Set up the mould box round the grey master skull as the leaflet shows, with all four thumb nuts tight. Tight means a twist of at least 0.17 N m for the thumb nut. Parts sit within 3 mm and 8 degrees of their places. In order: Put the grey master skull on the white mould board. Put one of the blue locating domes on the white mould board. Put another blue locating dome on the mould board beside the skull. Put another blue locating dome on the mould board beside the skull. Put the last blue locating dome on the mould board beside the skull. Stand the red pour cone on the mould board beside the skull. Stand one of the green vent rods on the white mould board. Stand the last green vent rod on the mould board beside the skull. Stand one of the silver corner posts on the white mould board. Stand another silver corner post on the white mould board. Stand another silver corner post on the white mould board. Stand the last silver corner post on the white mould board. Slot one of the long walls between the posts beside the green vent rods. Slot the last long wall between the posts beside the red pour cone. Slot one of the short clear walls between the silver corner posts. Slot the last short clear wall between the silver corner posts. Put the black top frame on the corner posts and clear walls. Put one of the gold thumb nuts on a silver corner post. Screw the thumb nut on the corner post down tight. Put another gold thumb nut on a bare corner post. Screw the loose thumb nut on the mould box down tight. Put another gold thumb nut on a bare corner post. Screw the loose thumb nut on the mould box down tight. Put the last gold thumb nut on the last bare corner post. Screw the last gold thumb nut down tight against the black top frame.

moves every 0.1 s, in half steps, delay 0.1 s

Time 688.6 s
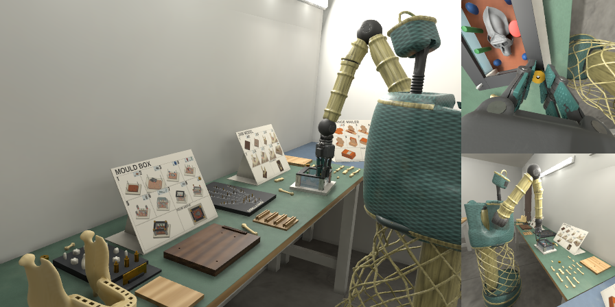C513 R621627731500600500556500417020e661456738

hold
R500500496500498500515e494498494
R500500496500490500511e492498490
R500500496500456500500e506504510
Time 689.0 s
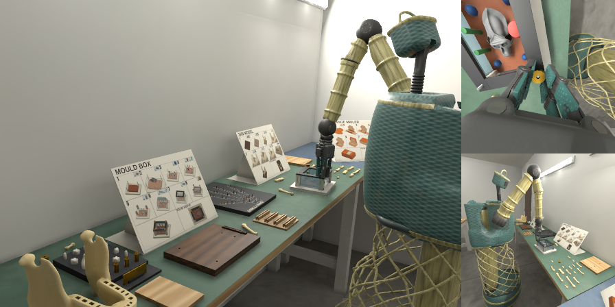C513 R621627731500600500556500417027e660456737

R500500500500422500500
R500500502498402500500
R500500502498394500500e555532582
R500498500500392500500e554538580
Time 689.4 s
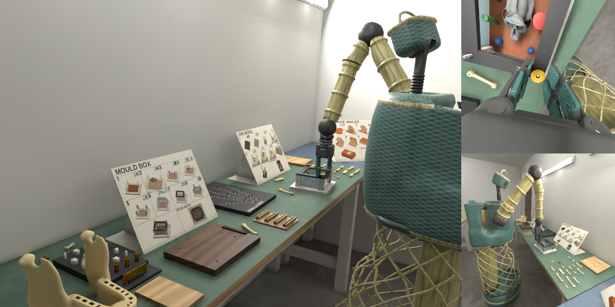C513 R621627730500600500593500464031e665458744

R500500500500392500500
R498500500500392500500e544540566
R498500500500392500500e540540560
R500500500500392500500e536540552
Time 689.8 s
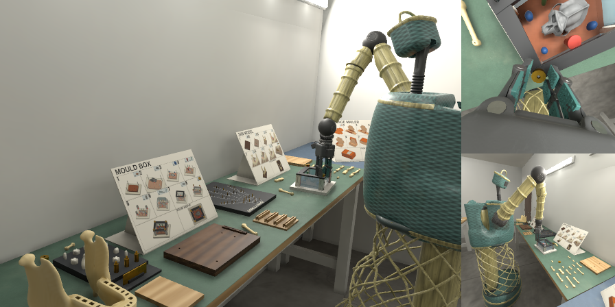C513 R621627730500600500590500544031e676467760

R500500498500394500500e532536544
R500500498500394500500e526534540
R500498500500396500500e524530534
R500500500500398500500e520528530
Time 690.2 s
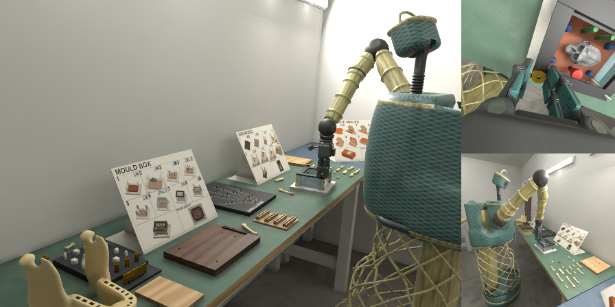C513 R621627731500600500521500598031e684476772

R500500498500396500500e518530526
R500500500500396500500e518528524
R500500500500398500500e516526522
R500500498500396500500e514524520
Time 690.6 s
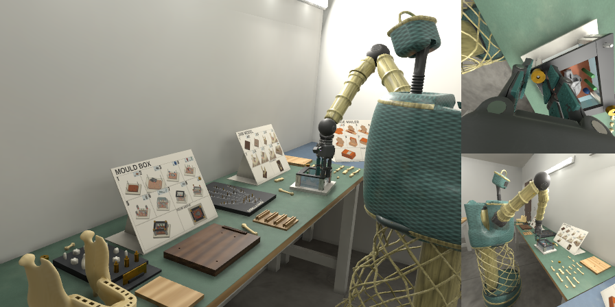C513 R621627730500600500454500589031e688481777

R500500500500396500500e512522518
R498498500500398500500e512522516
R500500500500398500500e512522516
R500500498500398500500e510520514
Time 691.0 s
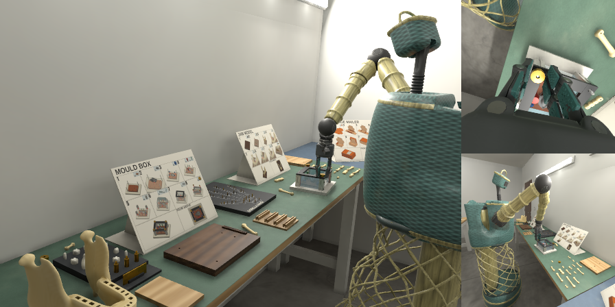C513 R621627730500600500402500521031e691487782

R500500498500398500500e510520514
R500500498500398500500
R500500500500398500500e510518512
R500498500500398500500
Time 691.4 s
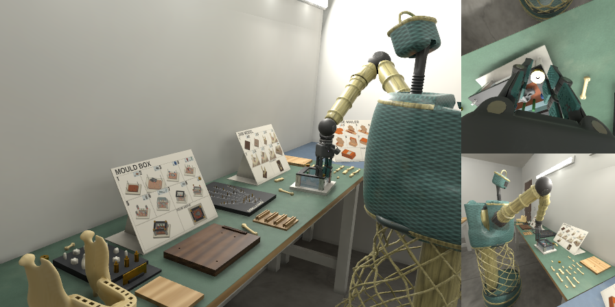C513 R621627730500600500416500446031e693490785

R500500500500396500500e508518512
R500500500500396500500
R498500500500396500500e506518510
R498500498500402500500
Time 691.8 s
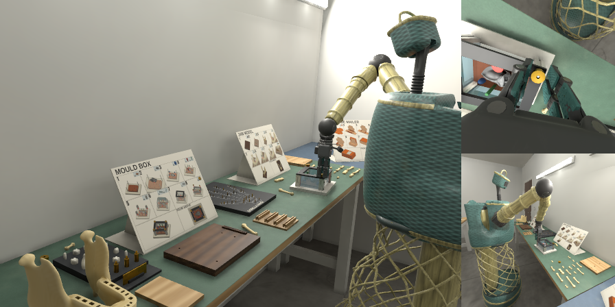C513 R621627730500600500479500402031e695494787

R500500498500438500500e504510506
R500500500500478500500
hold
hold
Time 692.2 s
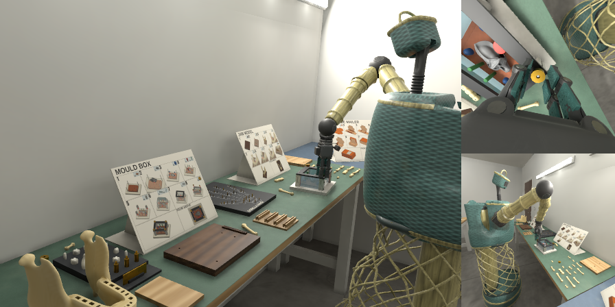C513 R621627730500600500507500400031e696495788

R500498498500502500469
R500498498500510500500
R500500500500544500500
R500500498500580500500e494492494
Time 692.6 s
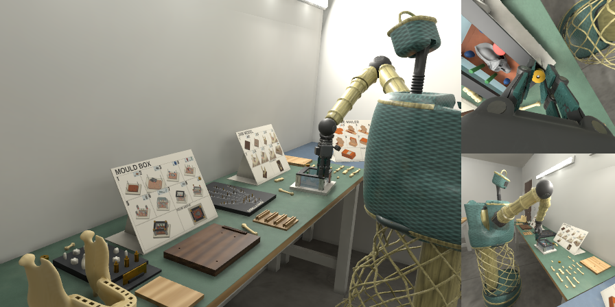C513 R621627730500600500493500400020e696494787

R500500498500598500500
R500500498500602500500e492488490
R500500498500604500500
R500500498500602500500e490486490
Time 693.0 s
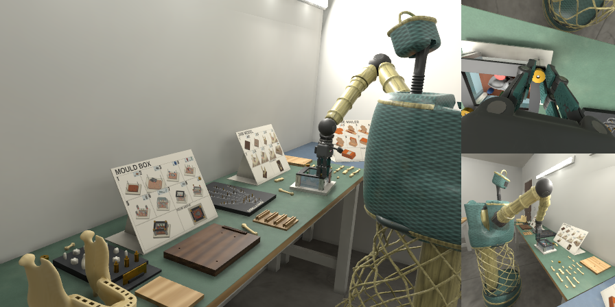C513 R621627730500600500433500426020e695492786

R500500498500600500500
R500500498500602500500e488484488
R500500498500602500500e490486488
R500500498500604500500e488484486
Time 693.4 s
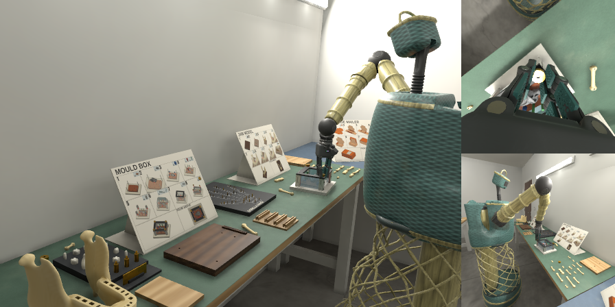C513 R621627731500600500400500493020e692488783

R500500498500604500500e486482484
R500500498500602500500e486482482
R498500498500602500500e486480482
R498500498500602500500e484480482
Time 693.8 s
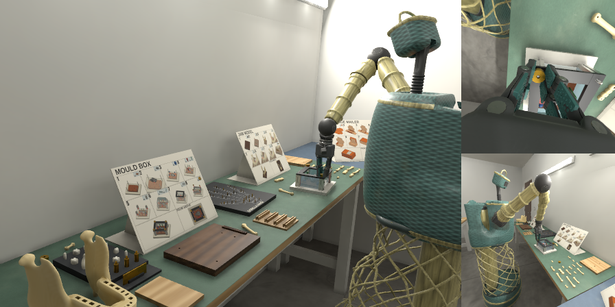C513 R621627731500600500425500566020e690484780

R498500498500602500500e482478480
R498500498500602500500e482476476
R500500498500602500500e482476474
R500500498502604500500e478474474
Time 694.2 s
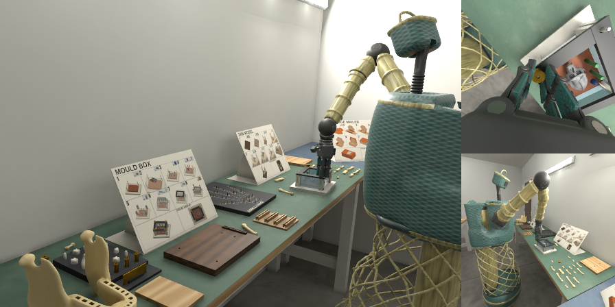C513 R621627731500600500502500600020e686478774

R498500498502604500500
R498500498500604500500e474470466
R498502498500606500500e474470462
R500502498500608500500e470468458
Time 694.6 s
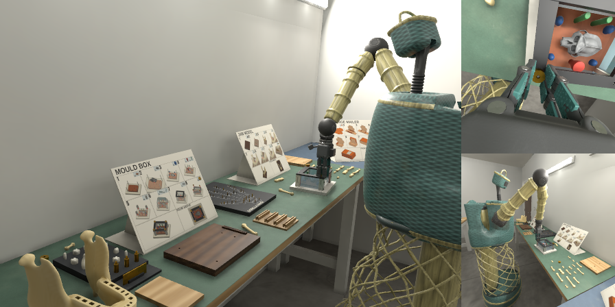C513 R621627731500600500565500576020e682473769

R500502498500608500500
R500502498500608500500e458462446
R500502498502608500500e456464440
R500502498500608500500
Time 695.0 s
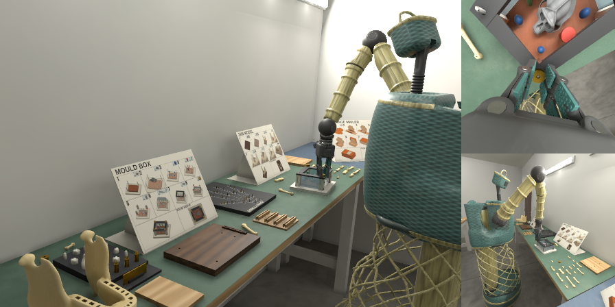C513 R621627731500600500600500494020e673464756

R500502498500606500500
R500502496500606498500e444466420
R500502496502596498500e450476430
R500502496502556498500
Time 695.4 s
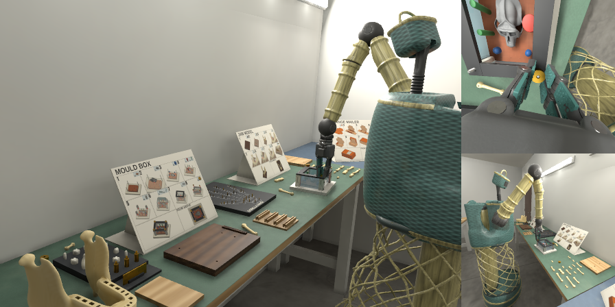C513 R621627731500600500566500425020e662457740

R500502498500520500500
hold
hold
R500502496500496500514e494500494
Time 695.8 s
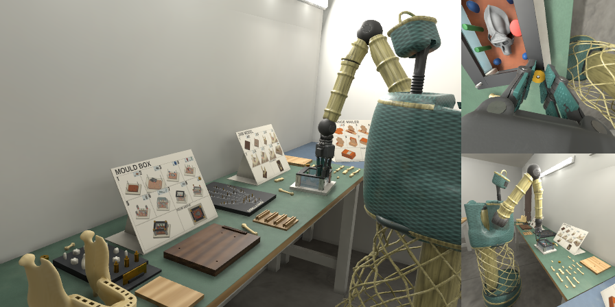C513 R621627731500600500559500419020e661456738

R500502496500490500511e490498490
R500502498500458500500e502504510
R500500500498422500500
R502500502498402500500
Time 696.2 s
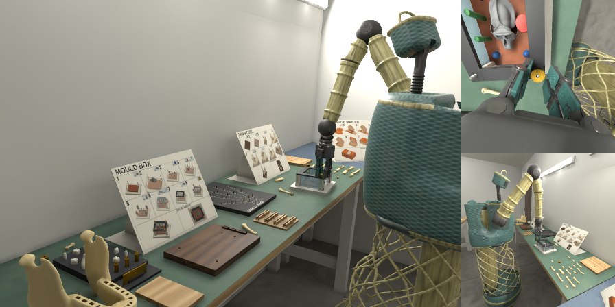C513 R621627730500600500581500442031e663458742

R502500504500396500500e548530570
R498498500500394500500
R498498498500394500500e546538570
R498500500500394500500e542540566
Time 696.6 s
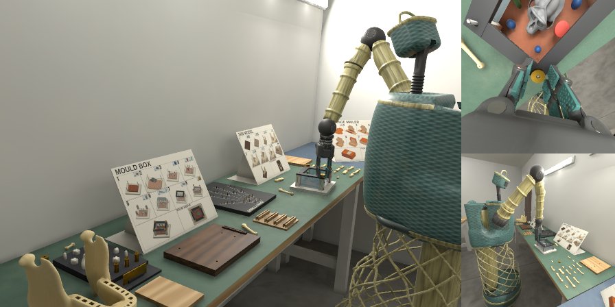C513 R621627730500600500598500519031e674465757

R500500500500394500500e538540558
R500500500500394500500
R500500498500394500500e530536544
R500500498500394498500
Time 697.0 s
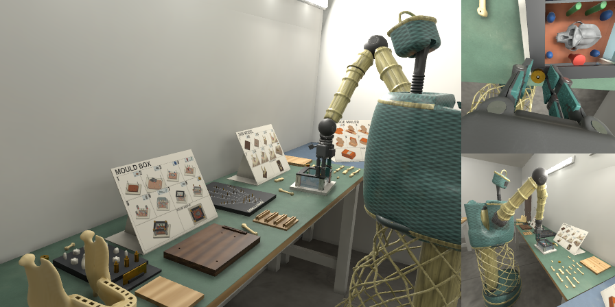C513 R621627730500600500555500584031e681473769

R500500500500396500500e524532534
R500500500500398500500e524530532
R500500498500398500500
R498500500500398500500e518526524
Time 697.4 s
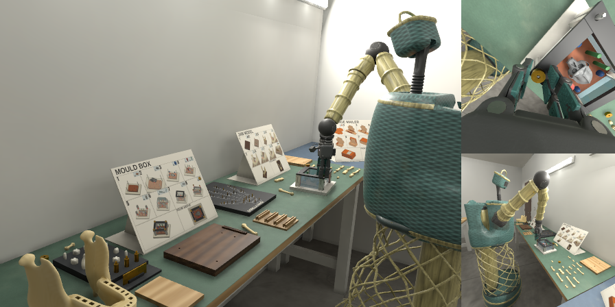C513 R621627730500600500480500598031e686479775

R498500498500398500500
R500500498500400500500e516524522
R502500500500398498500
R500498500500416500500e512518516
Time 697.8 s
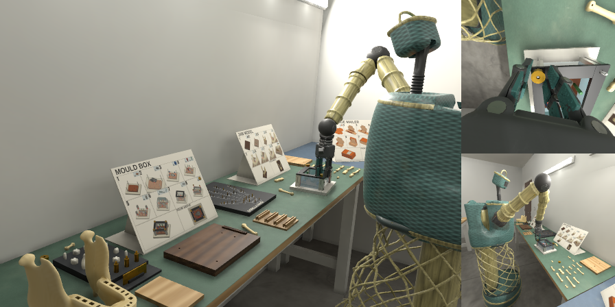C513 R621627730500600500423500564031e689483779

R498500500500458500500
hold
R500500498
hold
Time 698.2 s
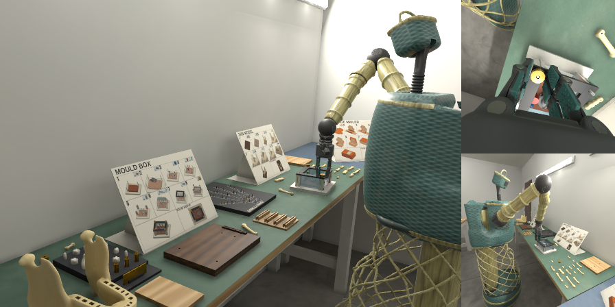C513 R621627730500600500408500539031e690486781

hold
R500500500500502500469
R500500500500508500500
R500500500500542500500e496494494
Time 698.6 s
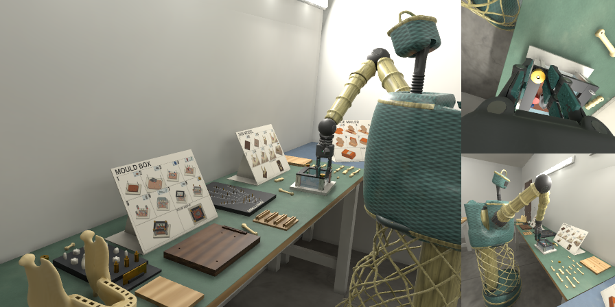C513 R621627730500600500409500542021e690485781

R500500498500580500500
R498500498500598500500e488480482
R498500498500602500500e488480482
R500500498502602500500e484476478
